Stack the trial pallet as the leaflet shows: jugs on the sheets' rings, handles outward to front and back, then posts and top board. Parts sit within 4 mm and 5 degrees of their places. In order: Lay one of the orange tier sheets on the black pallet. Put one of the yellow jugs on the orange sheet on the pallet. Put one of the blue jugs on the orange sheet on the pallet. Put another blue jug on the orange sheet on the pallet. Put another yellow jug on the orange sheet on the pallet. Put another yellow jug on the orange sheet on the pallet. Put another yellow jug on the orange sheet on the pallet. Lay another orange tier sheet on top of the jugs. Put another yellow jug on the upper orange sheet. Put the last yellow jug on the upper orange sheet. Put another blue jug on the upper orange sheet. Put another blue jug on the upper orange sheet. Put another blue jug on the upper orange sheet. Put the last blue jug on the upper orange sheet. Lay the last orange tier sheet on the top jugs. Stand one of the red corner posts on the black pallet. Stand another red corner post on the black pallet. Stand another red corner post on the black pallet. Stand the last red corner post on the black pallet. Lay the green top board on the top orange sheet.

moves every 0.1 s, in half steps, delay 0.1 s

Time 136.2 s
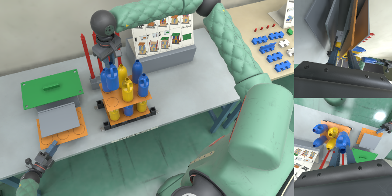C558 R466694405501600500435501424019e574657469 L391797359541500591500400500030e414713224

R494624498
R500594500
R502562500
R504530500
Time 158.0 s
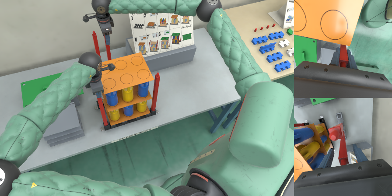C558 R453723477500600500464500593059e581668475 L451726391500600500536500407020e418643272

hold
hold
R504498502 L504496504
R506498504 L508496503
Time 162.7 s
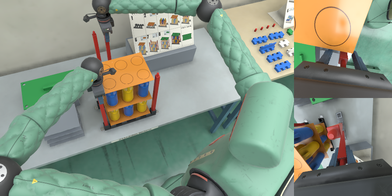C558 R453723478500600500464500593019e581669475 L452733392500600501536501407060e417645274

R504450500 L502388524e517462521
R508442499 L497396548e521462549
R528442498 L495416582
R552452495 L489440609
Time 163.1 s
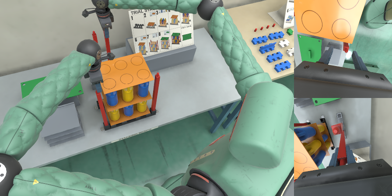C558 R454713477500600500464500593019e583663475 L451709399500600501536501407060e422635280

R584464490 L486458625
R609474483 L483464629
R621490474 L480470628
R624504468e600512521 L477468630e543514635
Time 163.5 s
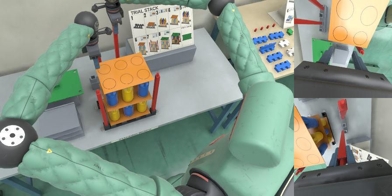C558 R469707475500600501464499593019e597662479 L448702422501600500536500407060e426634297

R620520464e597518518 L476476626
R616528460e593522514 L476480626
R605538455 L478496624
R593546450 L480516618
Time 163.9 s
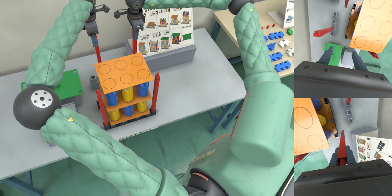C558 R497712468499600501464499593019e626665483 L443696453501600500536499407060e438637329

R562552444 L484550593
R528550442 L488578563
R503542452 L490594531
R490528469500500500500 L492592507
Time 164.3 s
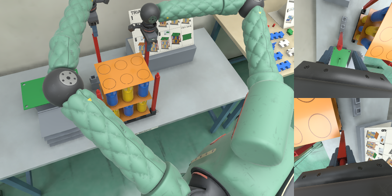C558 R509722459500600500464500593019e632669484 L440705471501600500536499407060e444645342

R493516482e482506501 L498574496
Re490504501 L502552496
L504526498
hold
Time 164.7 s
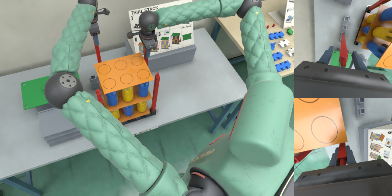C558 R507726455500600500464500593019e631669484 L439721472500600500536500407060e442653344

hold
hold
hold
hold
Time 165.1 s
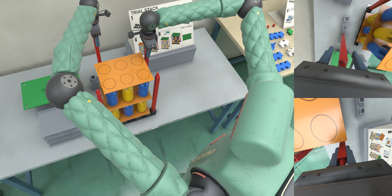C558 R508726455500600500464500593019e631670484 L440723473500600500536500407060e442653345

R500496496
R498494494 L499496492
R497494492 L497496490
L497496492
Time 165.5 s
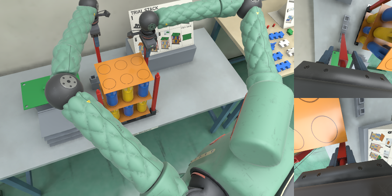C558 R507726455500600500464500593019e630670484 L439723472500600500536500407060e441653344

hold
hold
R500498498
R500502498
R500504496 L500496496
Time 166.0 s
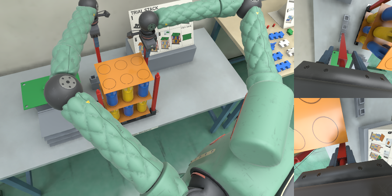C558 R507726454500600500464500593019e630670484 L439723472500600500536500407060e441653344

R500506496
R500508496
R500508496
R500496496
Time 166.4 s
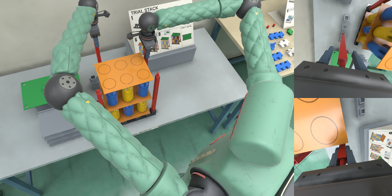C558 R507728454500600500464500593019e630670484 L439723472500600500536500407060e441653344

R500496498
hold
hold
hold
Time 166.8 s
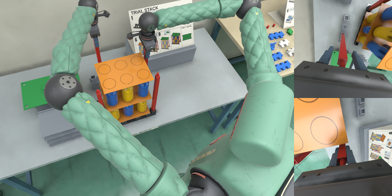C558 R507728455500600500464500593019e630671484 L439723472500600500536500407060e441653344

hold
R500492496
R500488496
R500488496
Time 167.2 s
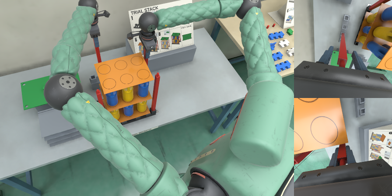C558 R507727454500600500464500593019e630670484 L439723472500600500536500407060e441653344

hold
hold
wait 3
R502496498
hold
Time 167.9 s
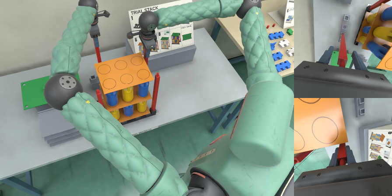C558 R507726454500600500464500593019e630670484 L439723472500600500536500407060e441653344

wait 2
R500498496
R502500498
R502502500
R502506498
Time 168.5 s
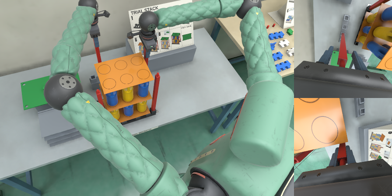C558 R507727455500600500464500593019e630670484 L439723472500600500536500407060e441653344

R500508496
R500508496
R500508498
R500508498
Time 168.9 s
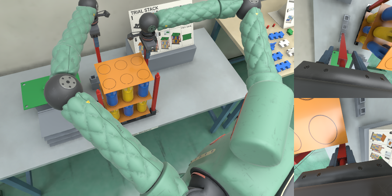C558 R507729455500600500464500593019e630671484 L439723472500600500536500407060e441653344

R500508496
R500508496
R500508496
R500508498
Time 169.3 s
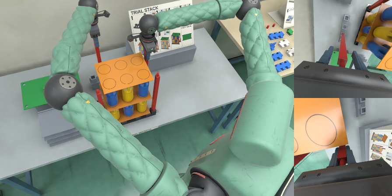C558 R507731455500600500464500593019e630673484 L439723472500600500536500407060e441653344

R502508498
R502508496
R500508496
R500508496
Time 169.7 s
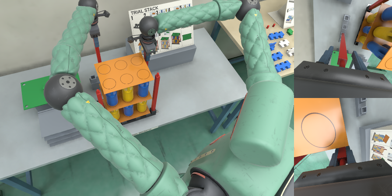C558 R508734455500600500464500593019e630674485 L439723472500600500536500407060e441653344

R500508498
R500508498
hold
hold
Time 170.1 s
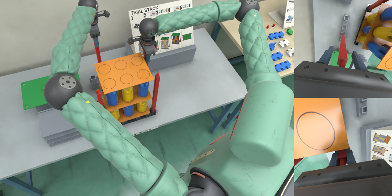C558 R507736455500600500464500593019e630675485 L439723472500600500536500407060e441653344

R500496496
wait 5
R500498496500502500540 L502498496500500500460
L502500498500500500460
L500500498500500500460
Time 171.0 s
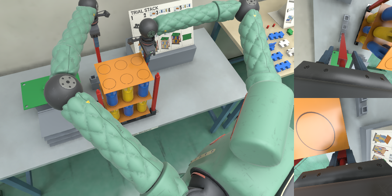C558 R507736455500600500464500593019e630675485 L439723472500600500536500407060e441653344

R502494498 L500498498500500500460
R502478498 L500496498500500500479
R500460496 L502496496
R502440496
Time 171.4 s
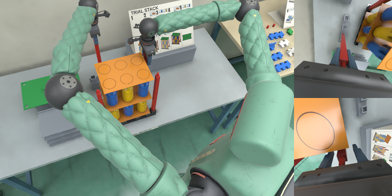C558 R508735455500600500465500594059e630675485 L439723472500600500536500407020e441654344

R512426497 L500494496
R540426501 L500478496
R571434505e562486494 L502458496
R599448509e586496490 L504440494
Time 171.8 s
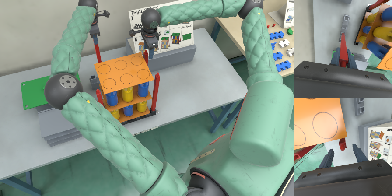C558 R511722455500600500465500594059e635670484 L439722472500600500536500407020e442653344

R615456510e601508487 L503434484
R621464512e607518483 L495440452
R619468512e611522479 L486452415
R619470510e608526473 L476480385
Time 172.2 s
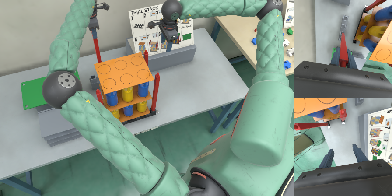C558 R534713459499600500465499594059e658670480 L440710468500600500536500407020e441646339

R617468510e608526467 L469504372
R613470512 L469534370
R601470511 L478552381
R577476509 L500564406
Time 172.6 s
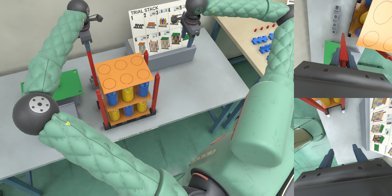C558 R559706461499600500465499594059e683676473 L434710443500600501536501407020e429643315

R551482507 L517566431
R524488502 L525554460
R506494500 L519538483
L512520493
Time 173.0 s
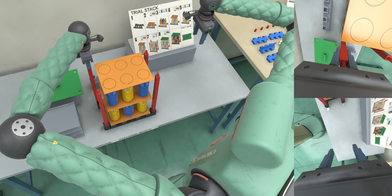C558 R571703463499600500465500594059e693679468 L437724428500600500535500406020e422647303

hold
hold
hold
hold
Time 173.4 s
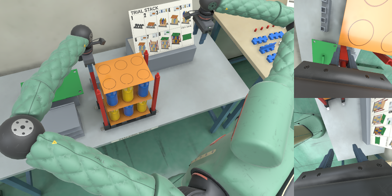C558 R571703463500600500465500594059e693679468 L438726428500600500536500407020e422647303

hold
L500498498
hold
L502498498
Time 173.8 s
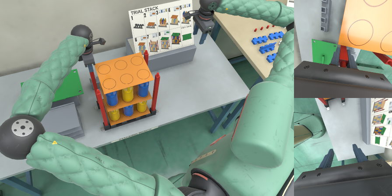C558 R571703463500600500465500594059e693679468 L438726428500600500536500407020e422647303

hold
hold
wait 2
L498500498e503504518
L498506498
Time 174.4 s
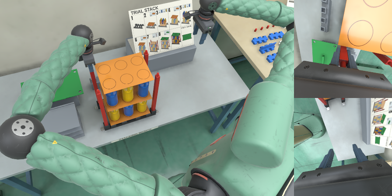C558 R571703463500600500465500594059e693679468 L438726428500600500536500407020e422647303

L500508498
L502508496
L500508498
L500508498
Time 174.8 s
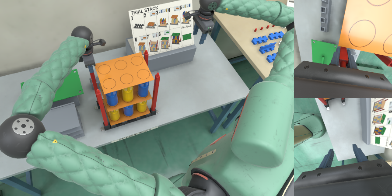C558 R571703463500600500465500594059e693679468 L438728428500600500536500407020e422647304

L500508496
L502508496
L500510496
L500510496
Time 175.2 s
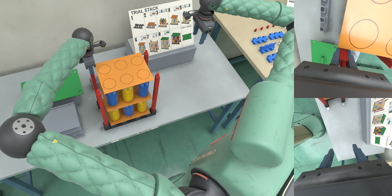C558 R571703463500600500465500594059e693679468 L438730428500600500536500407020e422648304

L500508496
L500508498
L500508498
L500508496
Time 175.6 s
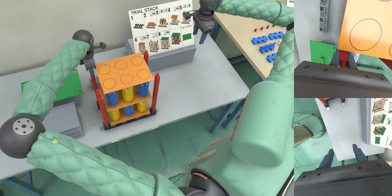C558 R571703463500600500465500594059e693679468 L438733428500600500536500407020e422650305

L502508496
L502508496
L500508496
hold
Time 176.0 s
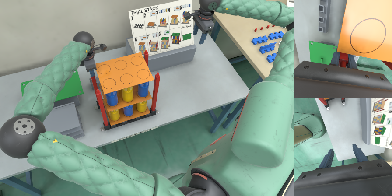C558 R571703463500600500465500594059e693679468 L438736428500600500536500407020e421651305

L500500498
hold
hold
L500498496500500500540
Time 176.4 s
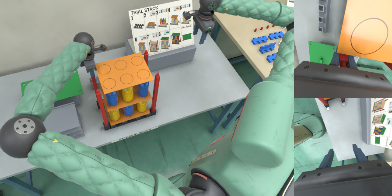C558 R571703463500600500465500594059e693679468 L438736428500600500536500407020e421651305

L500498496500500500540
L500498496502500500540
L500498496502500500540
L500498496500500500527
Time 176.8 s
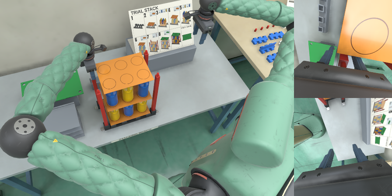C558 R571703463500600500465500594059e693679468 L438736428500600500536500407063e421651305

hold
L502494498
L500480498
L500462496
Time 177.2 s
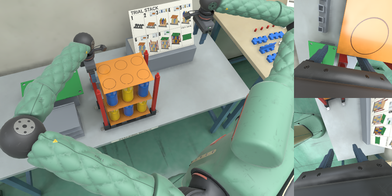C558 R571703463500600500465500594059e693679468 L438736428500600500536500407090e421651305

L498440496
L494428496
L472442498
L446468500e503502510
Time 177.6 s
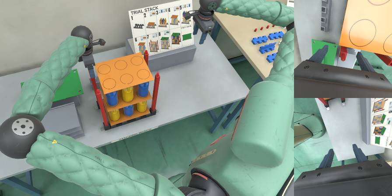C558 R571703463500600500465500594059e693679468 L437724428500600500535500407090e422646303

L414502504
L392528505
L382548504
L388556505
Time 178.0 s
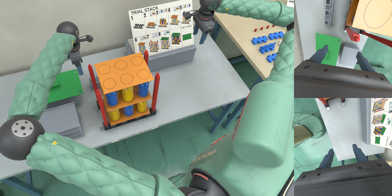C558 R571703463500600500465500594059e693679468 L421725429500600500536500407090e421650303

L392562505
L398568507
L404578508
L410588510
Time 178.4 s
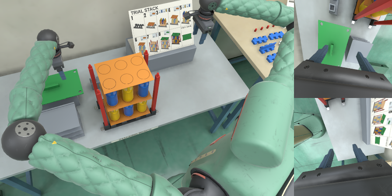C558 R571703463500600500465500594059e693679468 L397738431501600500536499407090e419661307

L413596512e510576563
L421594513e515578569
L437584510
L454576507
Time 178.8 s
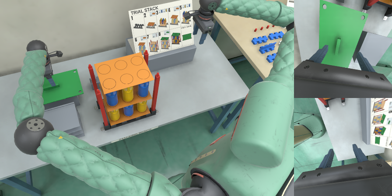C558 R571703463500600500465500594059e693679468 L378758434501600499536499407090e419675316

L474558502
L492542501
L500522498
hold
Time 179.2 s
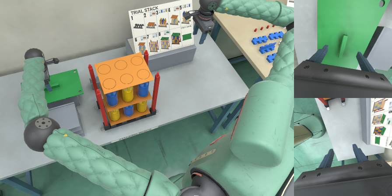C558 R571703463500600500465500594059e694679468 L372772435501600500536499407090e420684321

hold
L500498498
L500502498500500500460
L500524496500500500460
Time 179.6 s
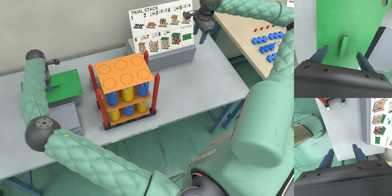C558 R571703463500600500465500594059e693679468 L372773436500600500536500407090e420685321

L500548496502500500460
L500542496500500500460
L500514496500500502460
L502496498500500502460
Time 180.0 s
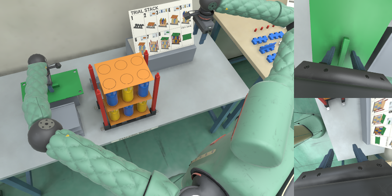C558 R571703463500600500465500594059e693679468 L371780436500600500535500407050e420689322

L502496496500500500460
L502496496500500500460
hold
hold
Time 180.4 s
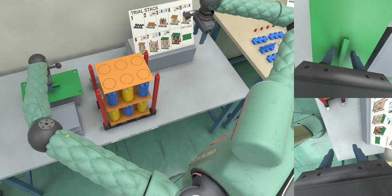C558 R571703463500600500465500594059e694679468 L372780435500600500536500407044e420689322

L500494498502500500467
L502480498
L504458498
L515426507
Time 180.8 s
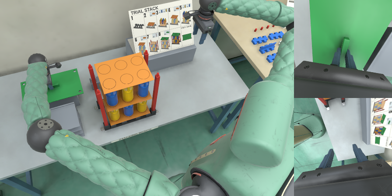C558 R571703463500600500465500594059e693679468 L372778436500600500535500407016e420688322

L531398518
L552388529
L563388536
L571394541
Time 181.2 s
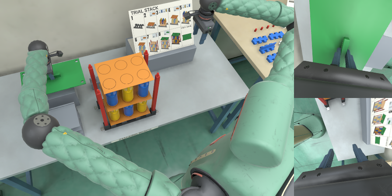C558 R571703463500600500465500594059e694679468 L381756442499600501536501407016e422675322

L577394545e534454554
L583400543
L587400538
L588404532
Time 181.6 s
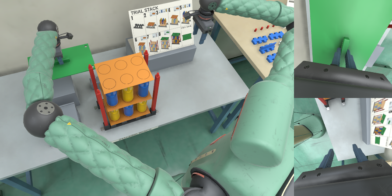C558 R571703463500600500465500594059e693679468 L396737450499600500536501407016e426665326

L592402528
L595406514
L600410499
L605416479
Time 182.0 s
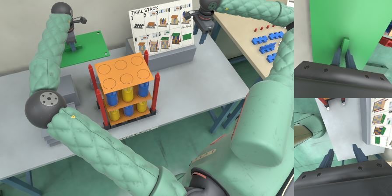C558 R571703463500600500465500594059e693679468 L416718456499600501536501407016e431654328

L609428459e511450483
L610446441e506452474
L610462433
L613476428
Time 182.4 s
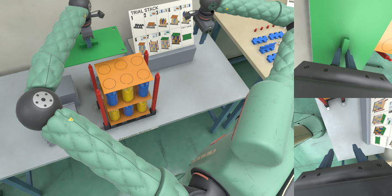C558 R571703463500600500465500594059e693679468 L439705447499600501536501407016e432641321

L615486426
L615498426498500498500
L615508428
L604522435
